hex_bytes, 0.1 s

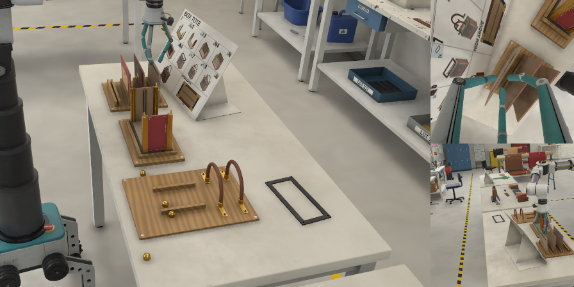R -170 775 1808, 0 100 0, -95 0 -32, 30, tips 0 -21 199, 18 11 200, -19 11 199. Base. Camera 909, 4 53 85, 100 -8 0

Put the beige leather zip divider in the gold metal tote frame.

800800800800800800D41800800800800800800800800800800800800
